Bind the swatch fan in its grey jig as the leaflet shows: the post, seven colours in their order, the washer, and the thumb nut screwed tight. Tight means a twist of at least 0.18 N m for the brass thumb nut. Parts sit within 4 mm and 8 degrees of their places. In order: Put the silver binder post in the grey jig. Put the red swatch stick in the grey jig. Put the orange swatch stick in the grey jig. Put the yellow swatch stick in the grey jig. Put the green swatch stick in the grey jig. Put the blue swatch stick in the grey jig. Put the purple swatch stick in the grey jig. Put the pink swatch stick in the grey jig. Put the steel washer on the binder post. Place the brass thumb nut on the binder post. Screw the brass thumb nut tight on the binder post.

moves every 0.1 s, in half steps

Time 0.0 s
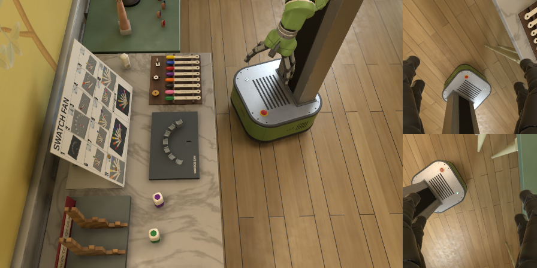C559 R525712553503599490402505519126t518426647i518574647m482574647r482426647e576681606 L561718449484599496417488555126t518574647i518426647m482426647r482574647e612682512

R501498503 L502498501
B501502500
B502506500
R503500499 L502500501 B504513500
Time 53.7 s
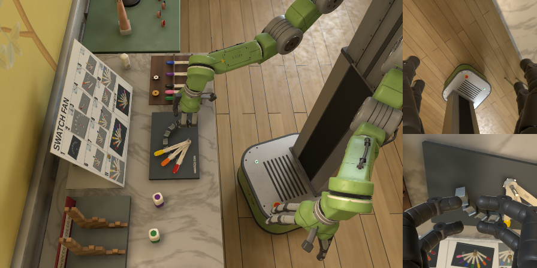C559 R489756423472595490524497403016t518484630i518516631m482516630r482484631e573699468 L566718312484599496417488555126t518574647i518426647m482426647r482574647e616682375

R519510601500520509500
R519510601503520504500
R519508597504520500500
R517508583504518495500
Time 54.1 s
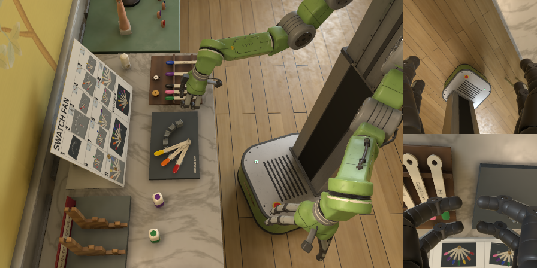C559 R492757442467594494511498401016t518484630i518516631m482516630r482484631e585701476 L566718312484599496417489555126t518574647i518426647m482426647r482574647e616682375

R512506565505514494500
R506504538
R505502513502502496500
hold
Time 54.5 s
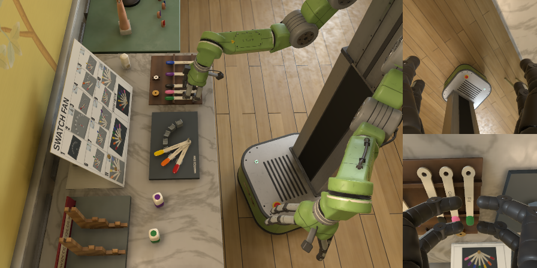C559 R494759453470595498504499400016t518484630i518516631m482516630r482484631e586701476 L565718312484599496417489555126t518574647i518426647m482426647r482574647e616683375

hold
R495510502501500487500
R490520502502500477500
R488524501501500470500
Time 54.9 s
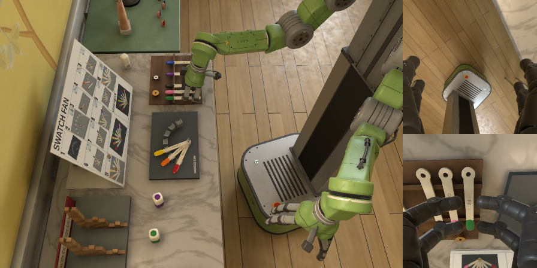C559 R493761453478598499504500400016t518484630i518516631m482516630r482484631e581700475 L566718312484599496417489555126t518574647i518426647m482426647r482574647e616683375

R493524501501500470500
R495522502501500474500
R501522503501500478500
R502518501500500487500
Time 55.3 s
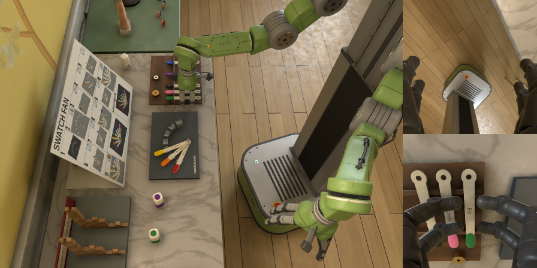C559 R492766453498600500504500400016t518484630i518516631m482516630r482484631e568698472 L565718312484599496417489555126t518574647i518426647m482426647r482574647e616683375

R502514501
R502508501
hold
hold
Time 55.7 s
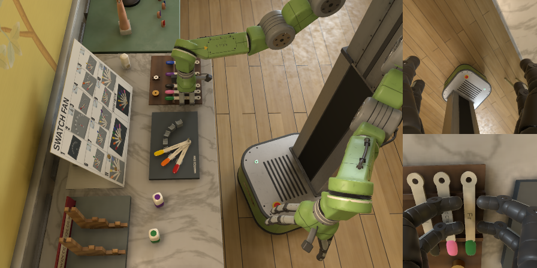C559 R492768453500600500504500400016t518484630i518516631m482516630r482484630e567698472 L566718312484599496417489555126t518574647i518426647m482426647r482574647e616683375

R502500501
Rt500504500i500497500m500497500r500503500
Rt500506500i500495500m500495500r500505500
hold
Rt500504500i500495500m500495500r500505500
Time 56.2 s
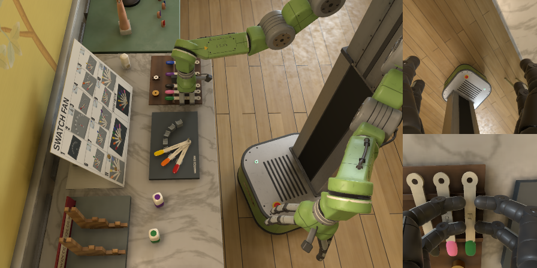C559 R492768453500600500504500400009t518488631i518513631m482513631r482488630e567698472 L565718312484599496417489555126t518574647i518426647m482426647r482574647e616683375

Rt500498500i500499500m500499500r500505500
Rt500501499i500496498m500496498r500504498
Rt500503497i500493496m500493496r500506496
Rt500504497i500492495m500492495r500507495
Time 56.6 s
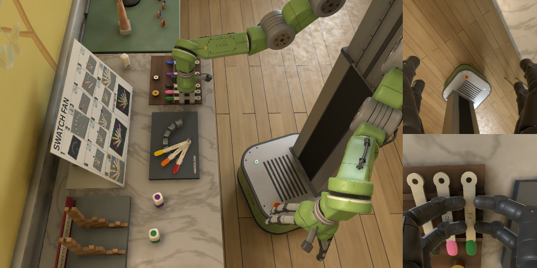C559 R492768453500600500503500400008t518488630i518512631m482513631r482488631e567698472 L566718312484599496417489555126t518574647i518426647m482426647r482574647e616683375

R502498501t500504497m500491495r500508495
R502484501t500505497i500491495r500509495
R500468500501500503500i500490494m500490494r500510494
R500446491498500514500t500506497i500489494m500489494r500511494
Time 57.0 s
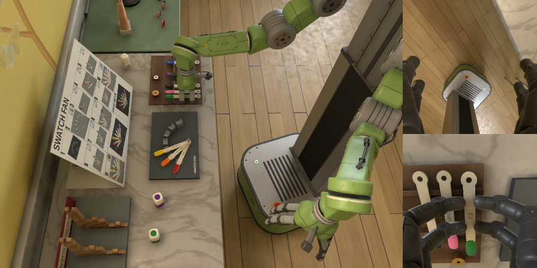C559 R492765453500600500504500400008t518488630i518512631m482512631r482488631e567698472 L565718312484599496417489555126t518574647i518426647m482426647r482574647e616683375

R500434476493500523500t500507496i500489493m500488493r500511493
R498438448491500529500
R491450421489500528500
R487468406490500522500
